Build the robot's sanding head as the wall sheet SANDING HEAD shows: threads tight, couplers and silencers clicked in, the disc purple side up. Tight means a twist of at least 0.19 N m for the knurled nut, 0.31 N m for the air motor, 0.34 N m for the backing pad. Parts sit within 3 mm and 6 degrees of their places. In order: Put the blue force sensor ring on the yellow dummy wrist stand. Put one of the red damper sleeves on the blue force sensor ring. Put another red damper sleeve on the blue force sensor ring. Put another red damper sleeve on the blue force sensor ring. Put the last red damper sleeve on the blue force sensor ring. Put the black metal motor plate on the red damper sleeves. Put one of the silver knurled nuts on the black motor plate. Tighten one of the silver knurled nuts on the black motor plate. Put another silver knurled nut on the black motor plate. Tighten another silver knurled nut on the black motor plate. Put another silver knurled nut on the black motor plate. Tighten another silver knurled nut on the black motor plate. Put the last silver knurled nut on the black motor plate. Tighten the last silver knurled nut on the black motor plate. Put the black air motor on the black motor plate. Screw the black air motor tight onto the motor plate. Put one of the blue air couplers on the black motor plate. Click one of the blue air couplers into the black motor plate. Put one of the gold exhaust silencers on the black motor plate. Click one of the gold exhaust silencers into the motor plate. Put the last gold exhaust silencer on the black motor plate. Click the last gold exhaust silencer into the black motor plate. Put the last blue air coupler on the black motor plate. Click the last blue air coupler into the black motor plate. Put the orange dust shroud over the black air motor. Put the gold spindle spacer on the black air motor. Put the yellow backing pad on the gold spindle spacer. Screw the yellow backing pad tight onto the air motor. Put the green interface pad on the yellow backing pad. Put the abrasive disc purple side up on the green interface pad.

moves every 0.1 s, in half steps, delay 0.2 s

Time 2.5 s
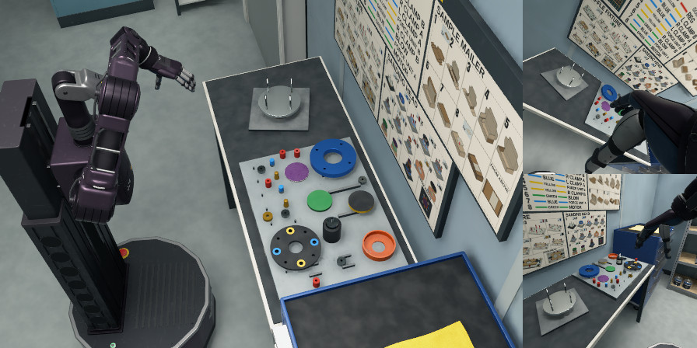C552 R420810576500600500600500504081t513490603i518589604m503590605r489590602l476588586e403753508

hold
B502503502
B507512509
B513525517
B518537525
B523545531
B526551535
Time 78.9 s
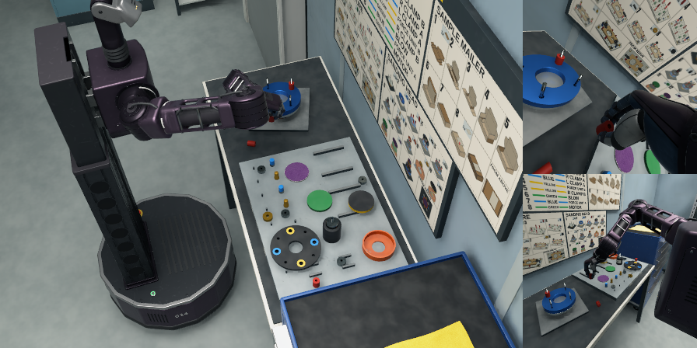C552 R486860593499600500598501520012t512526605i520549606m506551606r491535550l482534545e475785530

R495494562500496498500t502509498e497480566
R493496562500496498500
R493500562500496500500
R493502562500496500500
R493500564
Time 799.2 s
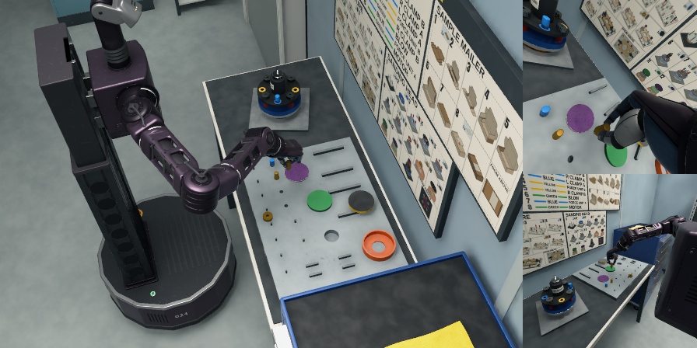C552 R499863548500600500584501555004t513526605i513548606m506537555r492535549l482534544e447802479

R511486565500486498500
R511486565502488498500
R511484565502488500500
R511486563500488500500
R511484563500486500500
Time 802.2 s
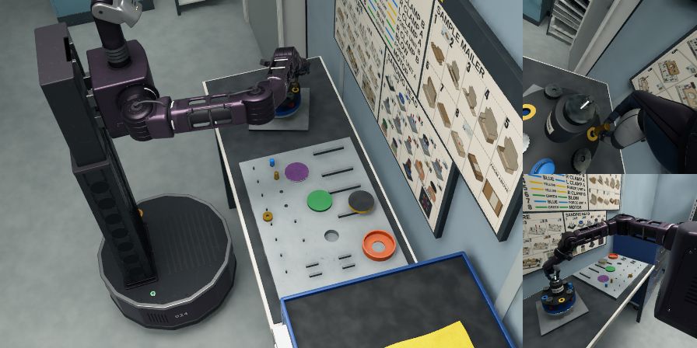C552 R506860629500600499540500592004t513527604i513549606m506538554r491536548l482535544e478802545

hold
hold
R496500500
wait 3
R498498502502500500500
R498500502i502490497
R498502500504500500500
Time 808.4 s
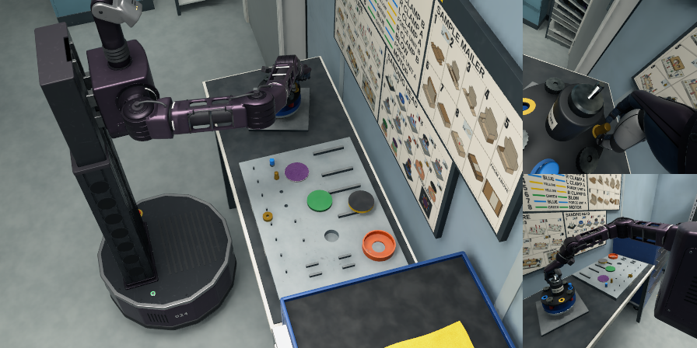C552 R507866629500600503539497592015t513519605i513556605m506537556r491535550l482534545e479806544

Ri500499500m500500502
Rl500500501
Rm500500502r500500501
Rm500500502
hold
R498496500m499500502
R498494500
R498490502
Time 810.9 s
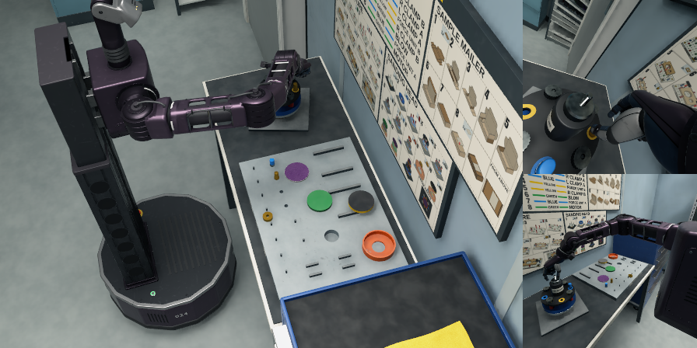C552 R507860628500600503540497592015t542540600i513586603m504547593r492535575l482531558e479802543

Rt489524481i506509492m501527485r499543485l487548488
Rt493508494i502499501m500506495
Rt497495505i495481515m500482511r502496503l498503497
Rt495483511i492454524m500442513r502464514l502483510
Rt487471510i494434517m501420485r505428498l511449509
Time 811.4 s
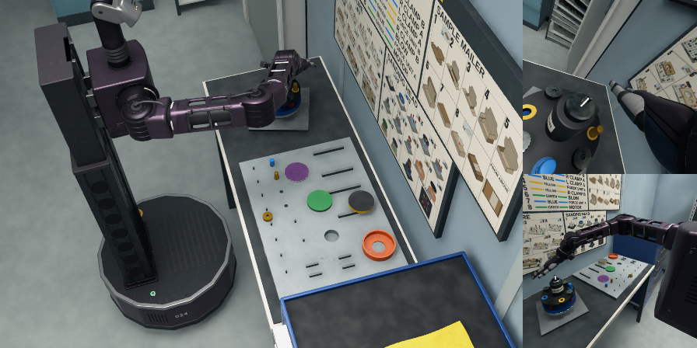C552 R506860628500600503539497592023t550586562i522618584m504624590r485616588l464600575e479802543

Rt477464502i498442505m502438462r506430466l516438485
Rt476468494i501467497m502473461r504459458l512455467
Rt484480496i501488498l509484471
Rt493491498i500496499m500499494l503497488
Rt497497499r500500495l501500495
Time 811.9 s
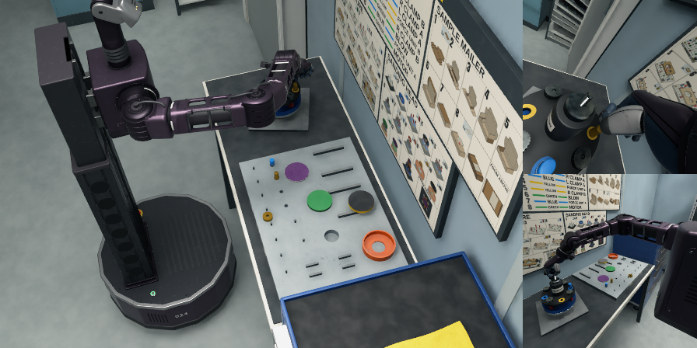C552 R506860628500600503539497592000t524544570i515543605m505537565r491534563l480533560e479802543

Rt498498498l500500496
Rt499499499
R498500500t499499499l500500499
R498502500
R498504500
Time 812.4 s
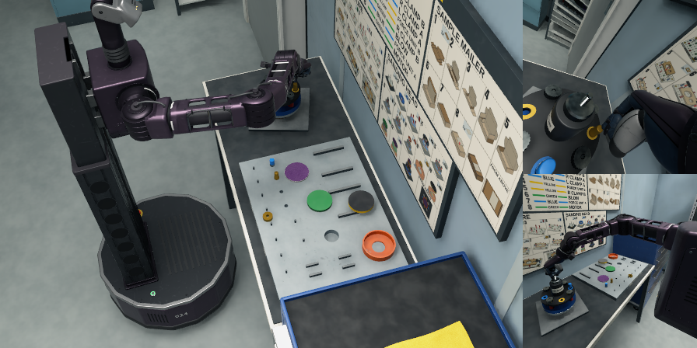C552 R506860628500600503539497592000t519538568i514540605m505537562r492534556l481532550e479802543

R498506500
R498506500
R498506502
R498506502
R496508500i500499500
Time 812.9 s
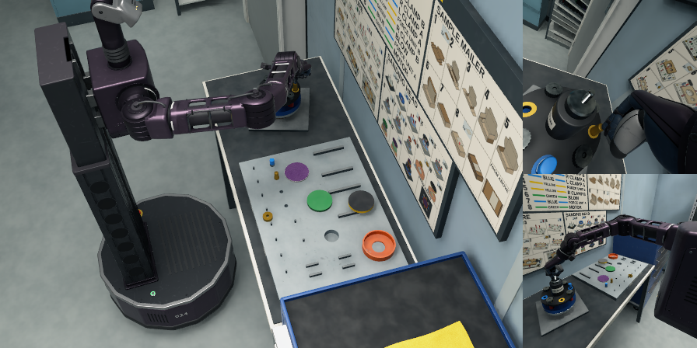C552 R506861628500600503539497592000t518537567i514540605m505537562r492534556l481532550e479803542

R496510500
R496512500i500501500
hold
R496514500
hold
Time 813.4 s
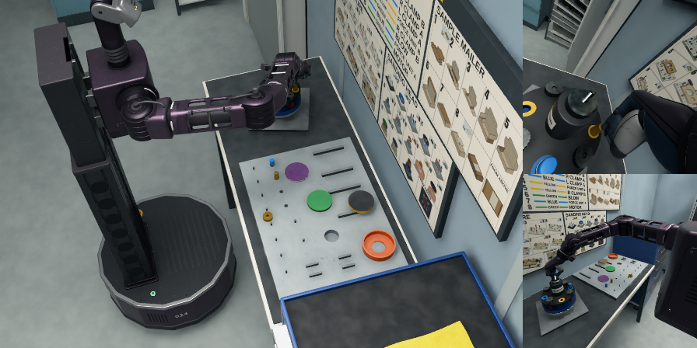C552 R507862628500600504539496592000t518537567i515539604m505537562r492534556l481532550e479804542

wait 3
R496514500
R496516500
hold
R496518498
R496520498
hold
hold
R496522498i500503501
hold
hold
R496520500i499503501
R496518500
R496514500
R496510500i499504501
R496504500
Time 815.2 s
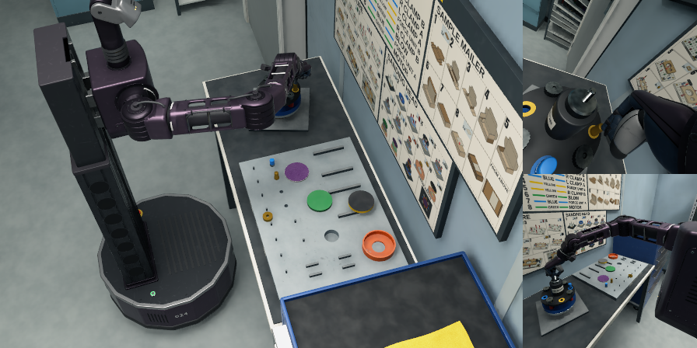C552 R507862628500600505539496592000t518537567i515539604m505537562r492534556l481532550e479804542

R498498500i499504501
R498494502i499504501
R498492504i499505501
R496490506i500502501
R496492506
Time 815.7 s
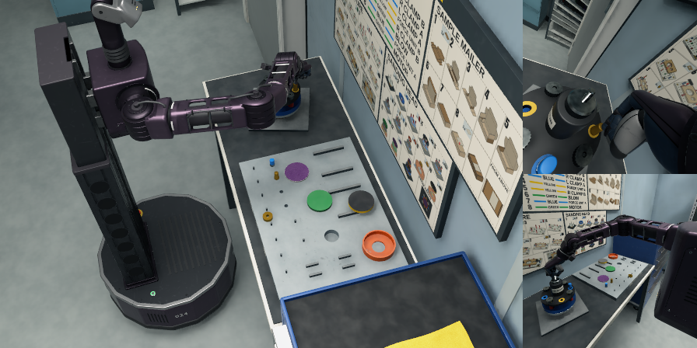C552 R507861628500600503539497592000t518537567i514540605m505537562r492534556l481532550e479803543

Ri500499500
R498496504
hold
hold
hold
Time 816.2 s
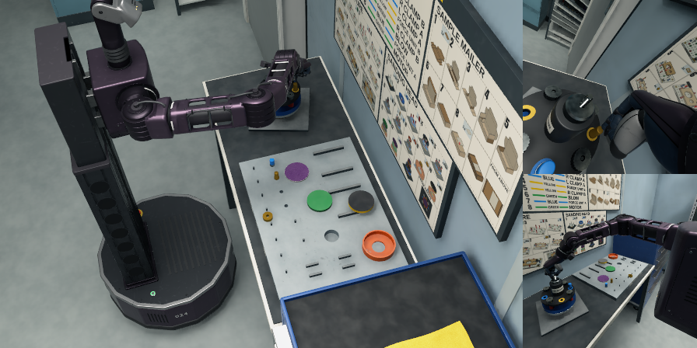C552 R506860629500600503539497592000t518537567i514540605m505537562r492534556l481532550e479802543

Rt500500502i500503501
Rt499498515i498515503
Rt497484532i498532503
Rt496464533i499539499
Rt496457519i500535496l501500500
Rt498469505
Rt499485499i500510497
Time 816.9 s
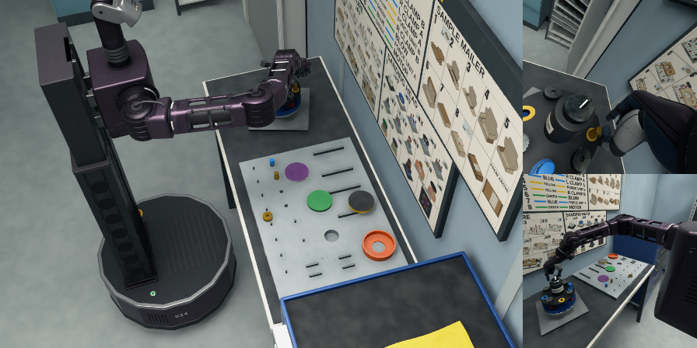C552 R506860629500600503539497592029t514514603i513574608m505537562r492534556l481532550e479802543

R496500502t500494499
hold
Rt500501501i500497501
R498500500i500497501
R498504500t500510501i500491501
R498506502t500511501
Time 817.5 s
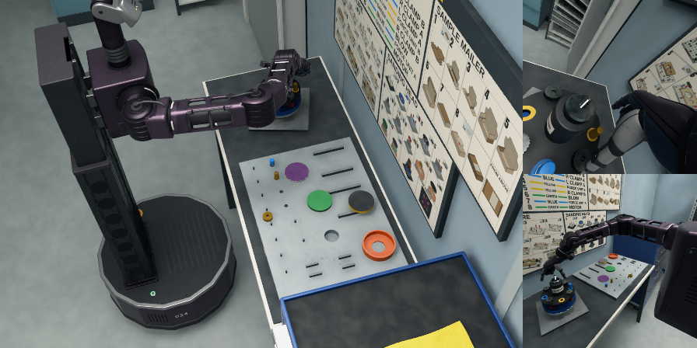C552 R506860629500600503539497592059t513491604i513587604m505537562r492534556l482532550e479803543

R496508502t500512500i500487500
R496510502t500510499i500487500
R498510502t500510499i500487500
R498510502t500512500i500488500
R498510502t500511500i500495500
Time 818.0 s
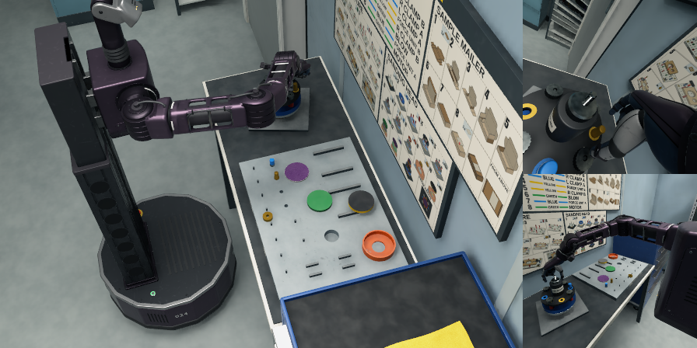C552 R506862629500600503539497592033t513507604i513570605m505537562r492534556l482532550e479804543

R498508502t500508500i500495500
R498506502t500499500i500496500
R498506500t501511497i502483496m500500499r500500498l500501499
Rt500504499i500495499m501500500r500500499
R498502500t501518495i502485495m500500498r500500498l500500498
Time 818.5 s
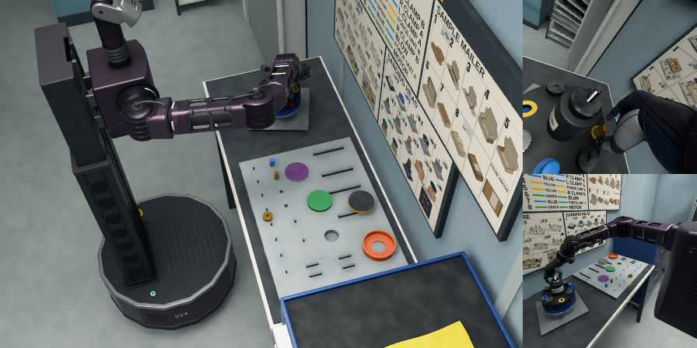C552 R506864629500600503539497592017t513518604i513559605m505537562r492534556l482532550e479805544

Rt499500501i499501501m500500501r500500501l501500500
R496500502t499494502i498508502
Rt499492502i498510502l500500501
R498500502t500495501i499506501
Rt500499500i500501500
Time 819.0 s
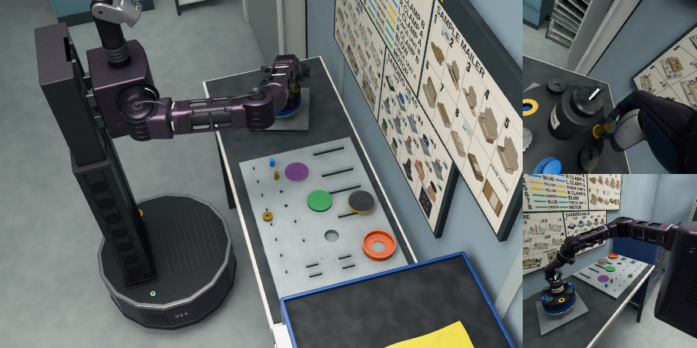C552 R506865629500600503539497592010t513523604i513555605m505537562r492534555l482533549e479805544

Rt500507500i500495500
Rt500506500
Rt500505500i500495500
Rt500504500i501495500
Rt500504500i501495500
